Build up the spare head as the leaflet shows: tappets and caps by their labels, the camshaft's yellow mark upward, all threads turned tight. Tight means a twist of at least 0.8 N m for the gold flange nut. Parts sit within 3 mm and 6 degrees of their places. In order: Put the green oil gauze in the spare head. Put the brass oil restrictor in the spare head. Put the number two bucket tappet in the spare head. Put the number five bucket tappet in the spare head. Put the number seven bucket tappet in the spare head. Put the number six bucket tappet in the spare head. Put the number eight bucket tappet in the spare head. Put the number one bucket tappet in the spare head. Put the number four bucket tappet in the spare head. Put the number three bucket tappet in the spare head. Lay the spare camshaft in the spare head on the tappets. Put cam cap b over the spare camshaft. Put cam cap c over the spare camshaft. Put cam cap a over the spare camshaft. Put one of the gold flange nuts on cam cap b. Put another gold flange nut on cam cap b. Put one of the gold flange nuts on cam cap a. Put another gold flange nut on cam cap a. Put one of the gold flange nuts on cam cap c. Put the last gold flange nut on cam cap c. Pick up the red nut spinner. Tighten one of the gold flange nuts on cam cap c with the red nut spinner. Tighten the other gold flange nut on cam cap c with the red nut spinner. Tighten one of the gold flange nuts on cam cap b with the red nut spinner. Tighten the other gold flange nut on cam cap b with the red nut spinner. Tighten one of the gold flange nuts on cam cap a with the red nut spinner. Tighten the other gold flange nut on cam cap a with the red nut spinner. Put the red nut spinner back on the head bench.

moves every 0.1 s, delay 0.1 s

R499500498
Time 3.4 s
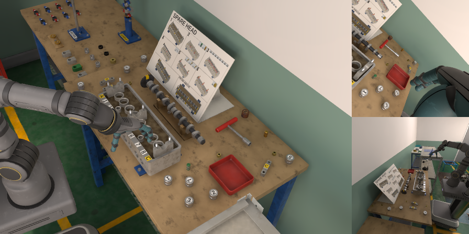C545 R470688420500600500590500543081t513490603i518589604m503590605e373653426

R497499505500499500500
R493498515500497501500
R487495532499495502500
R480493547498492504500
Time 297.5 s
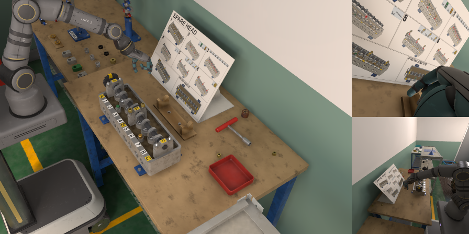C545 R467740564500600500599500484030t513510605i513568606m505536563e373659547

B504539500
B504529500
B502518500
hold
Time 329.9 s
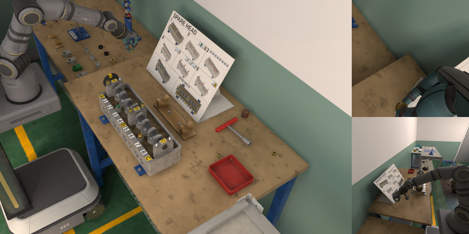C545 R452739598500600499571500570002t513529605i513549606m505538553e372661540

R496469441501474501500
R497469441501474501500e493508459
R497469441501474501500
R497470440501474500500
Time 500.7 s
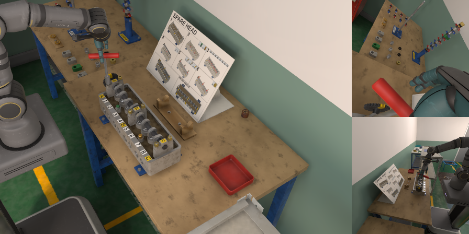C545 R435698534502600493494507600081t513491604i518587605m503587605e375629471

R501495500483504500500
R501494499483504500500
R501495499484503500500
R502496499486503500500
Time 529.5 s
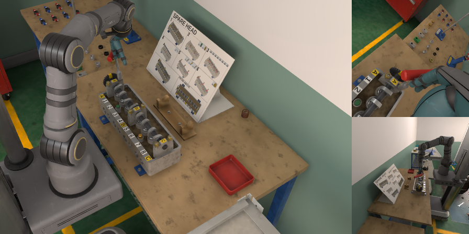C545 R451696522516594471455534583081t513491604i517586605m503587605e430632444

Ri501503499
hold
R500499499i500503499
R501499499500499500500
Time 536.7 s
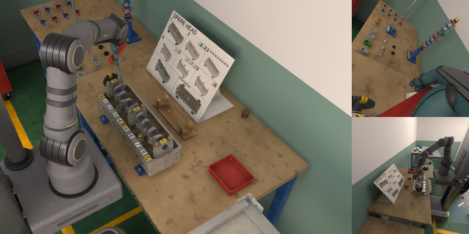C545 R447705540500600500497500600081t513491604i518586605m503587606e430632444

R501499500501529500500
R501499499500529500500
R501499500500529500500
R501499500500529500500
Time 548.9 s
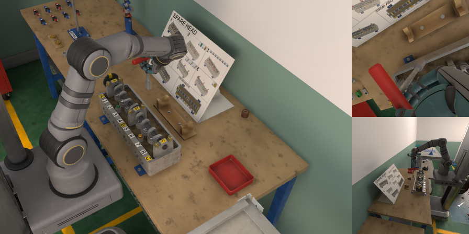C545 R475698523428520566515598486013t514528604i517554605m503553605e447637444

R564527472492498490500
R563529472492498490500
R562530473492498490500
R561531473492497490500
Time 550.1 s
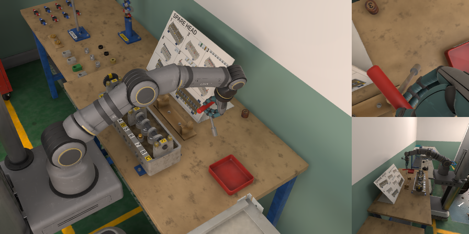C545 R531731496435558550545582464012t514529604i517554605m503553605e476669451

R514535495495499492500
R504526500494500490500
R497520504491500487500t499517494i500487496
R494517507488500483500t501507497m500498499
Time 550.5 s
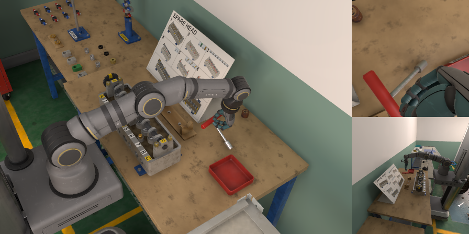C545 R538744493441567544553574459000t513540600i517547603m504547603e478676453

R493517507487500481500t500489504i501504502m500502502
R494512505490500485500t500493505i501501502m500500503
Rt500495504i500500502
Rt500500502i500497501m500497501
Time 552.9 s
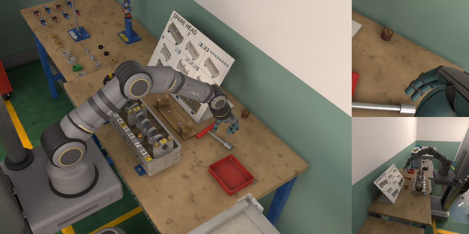C545 R546751488476597505595522523043t512512604i518567605m504567605e471659450

R508502493501477489500
R508504493501477489500
R508505493501477489500
R508507493501478489500
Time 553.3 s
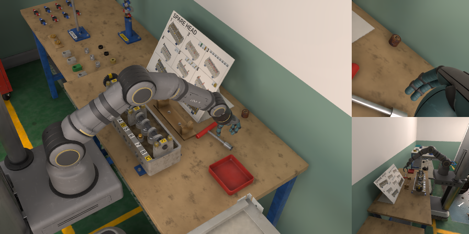C545 R549752486487599501588511546043t512512604i518567605m504567605e475659442

R508508493501478490500
R507510494501481491500
R506512495501485493500
R504509497501490495500
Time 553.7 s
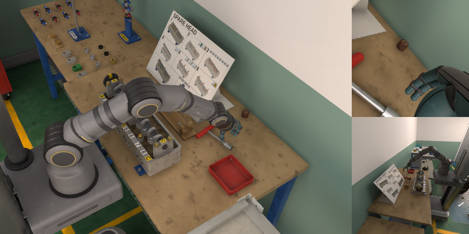C545 R551755484497600500578503563043t512512604i518567605m504567605e478661435

R502506498
hold
hold
hold
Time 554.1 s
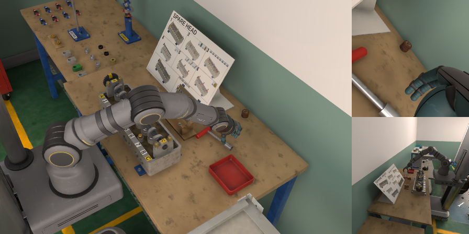C545 R552757483500600500574500568043t512512604i518567605m504567605e480664431

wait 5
R499507500t500504500i500496500m500496500
R499515500t500505500i500495500m500495500
R499521500t500505500m500495500
R500522500t500504500i500495500m500495500
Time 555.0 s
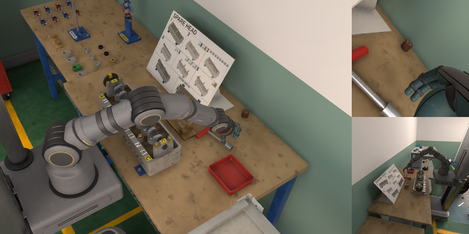C545 R551760483500600500574500568036t512515604i518564605m504563605e481666431

R500520500t500504500i500495500m500496500
R500517500
R500511500t500499500i499500500m500499500
Rt501505499i500497499m500497499
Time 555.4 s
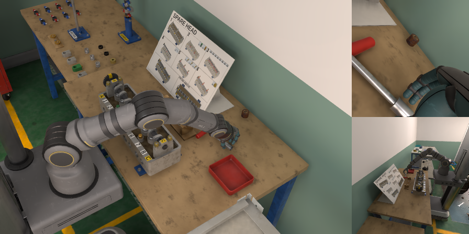C545 R551765483500600500574500568028t513518604i518559605m504559605e483669431

R500502499t500501500i500499500m500499500
Rt500504500i500497500m500498500
Rt501510498i500493499m500497499
R500500500t500501500i500499500m499500500
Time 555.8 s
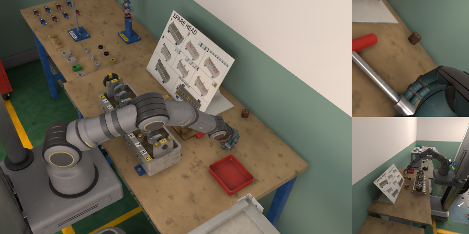C545 R551767483500600500574500568023t513521604i518557605m504557605e483670431

Ri500499500m500498500
Rt499496501i500502501m500496501
hold
Ri500501500m500495500
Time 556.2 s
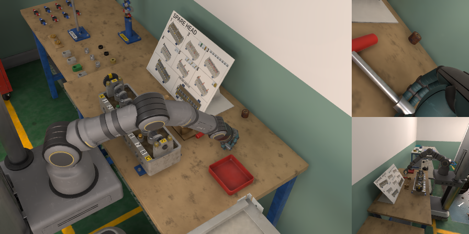C545 R551767483500600500574500568021t513522604i518556605m503554605e483670431

Rm500494500
Rm500494500
Rt500501500i500499500m500499500
Rt501506499i500496500m500500499
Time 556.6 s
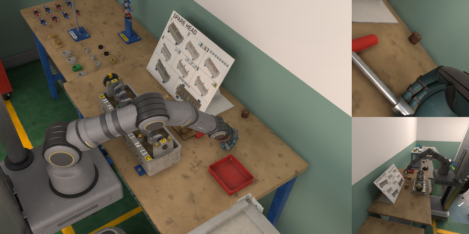C545 R551767483500600500574500568020t512520604i518556605m503549606e483670431

Rt501509498i500495499m500500498
Ri500495499m500498499
Rt500506499m500496498
Rm500495498
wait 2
Rt501511498i499495499m501494498
Rt502517495i499491497m501492497
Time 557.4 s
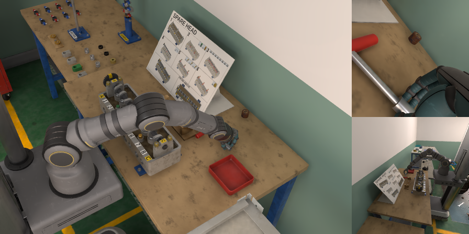C545 R551767483500600500574500568015t513524604i518552605m503550605e483670431

R500499500t502518495
R502499500t501519494i500490496m500491496
R507498502500502500500
R515498504500503500500
R523498507500505500500
R528499508500507500500
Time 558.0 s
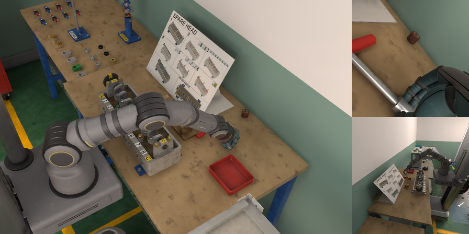C545 R554767484500600500575500566014t512524604i518551604m503550606e484672433

R531499509500508499500
R531499510500508499500
R529500509500507499500
R524501508500506500500
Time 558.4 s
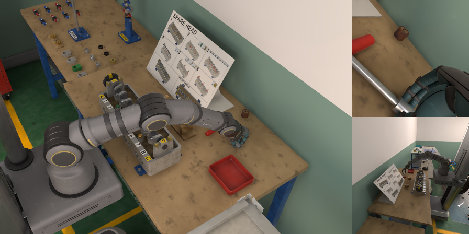C545 R563767487500600500580500560014t512524604i518550604m503550606e485680440

R516502505
R509501503
hold
R501500500500500499500
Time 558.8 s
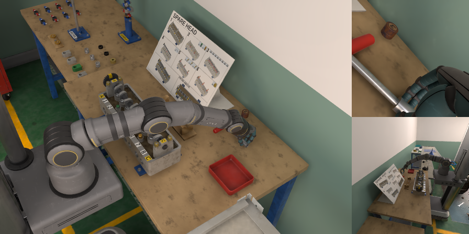C545 R568767488499600500582501557014t512524604i518550604m503550606e485685442

Rt503519494i499492498m501490496
hold
hold
Rt503514496i500494498m500493497
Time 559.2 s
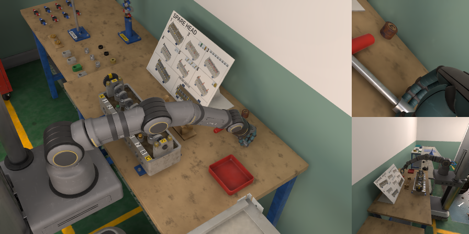C545 R569767488500600500582500557014t512524604i517550605m504550606e485685442

Rt501505499i500498499m500498499
Rt500499500i500501500m500501500
Rt500499500i500501500m500501500
Rt500498500i500502500m500502500
Rt500498500i500503500m500502500
Rt500495500i500506500m500507500
Rt501490499i500512500m500513499
Rt501486500i500516500m500516499
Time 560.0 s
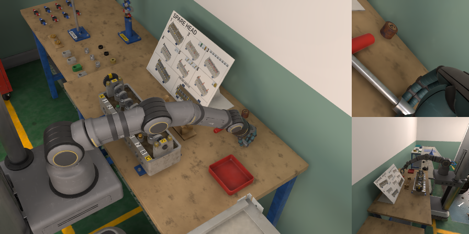C545 R569767488500600500582500557024t512519605i518556605m504556606e485685442

Rt501490500m500513499
hold
hold
hold
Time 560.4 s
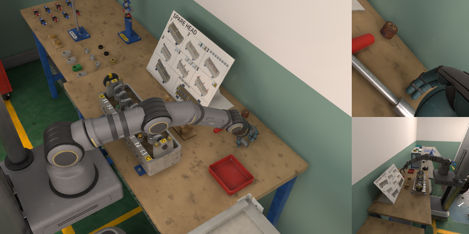C545 R569767488500600500582500557049t513508605i518570605m504570605e485685442

hold
hold
hold
R500499500
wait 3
R500498500
R500492500
R500484499
R498474498500495500500
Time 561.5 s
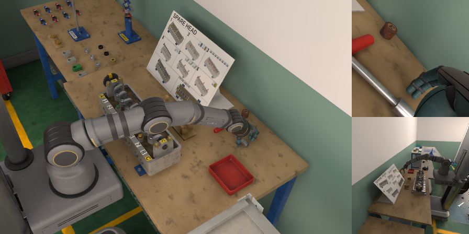C545 R569766488500600500582500557051t513507604i518570605m504571605e485684442

R495467496500490500500
R489462493500484500500
R484459490500479500500
R478458487500476500500
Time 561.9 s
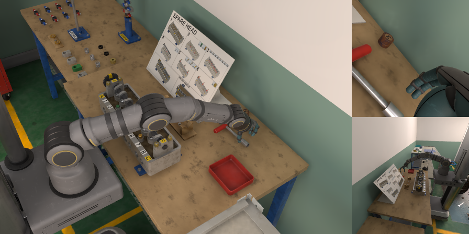C545 R567758488500600500578500563051t513508605i518570605m504571605e484678439

R474459485500474501500
R472460483500474501500
R470462482500474501500
R469464481500474501500
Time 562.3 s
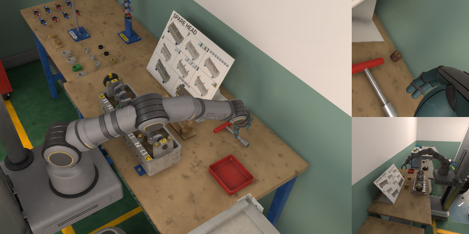C545 R560745483501600500559500581051t513508605i518570605m504571605e483668428

R468465481500474501500
R468466480500474501500
R467466480501474501500
R467467479500474501500
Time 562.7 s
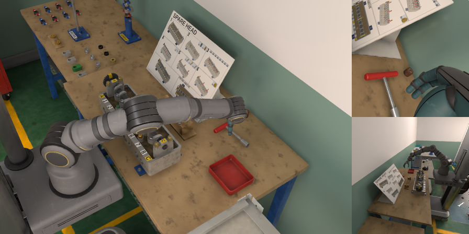C545 R550734478501600500534500594051t513508605i518570605m504571605e479660418

R466467480500474501500
R466468480500474501500
R466469480500474501500
R466469479500474501500
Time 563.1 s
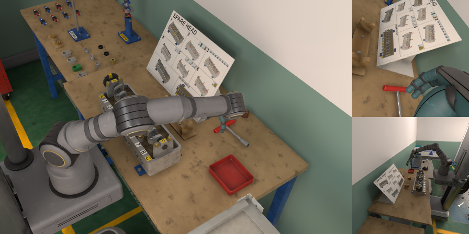C545 R540724472501600500507500600051t513508605i518570605m504571605e474654412

R465469479500474501500
R465470479500474501500
R465470479500474501500
R465471479500475501500
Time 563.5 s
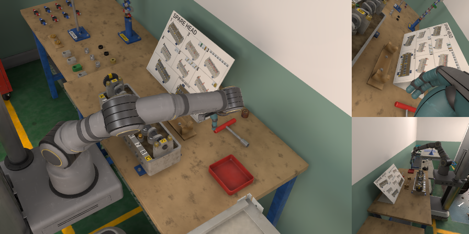C545 R527713465501600500476500597051t513508605i518570605m504571605e467648407

R467472480500476501500
R471477483500479501500
R478482487500483501500
R486489492
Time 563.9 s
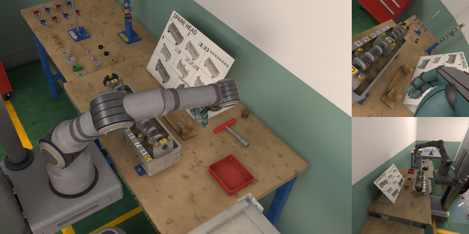C545 R518705460501600500454500589051t513508605i518570605m504571605e463645405

R493494495
hold
hold
hold
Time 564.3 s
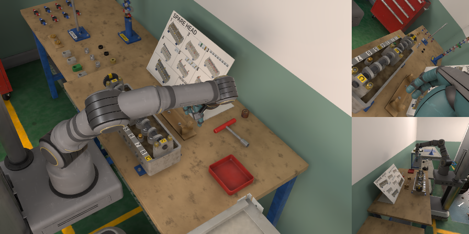C545 R514703458501600500447500585051t513508605i518570605m504571605e461644405

hold
hold
hold
hold
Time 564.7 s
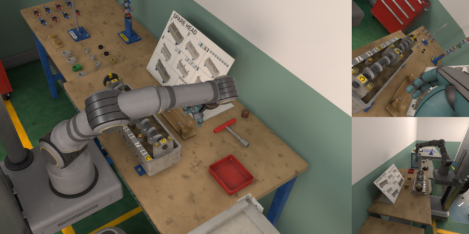C545 R514703458500600500447500585051t513508605i518570605m504571605e461644405

hold
hold
hold
hold
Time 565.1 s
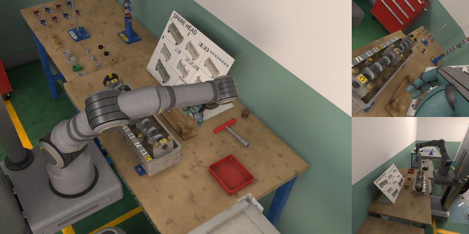C545 R514703458500600500447500585051t513508605i518570605m504571605e461644405

done
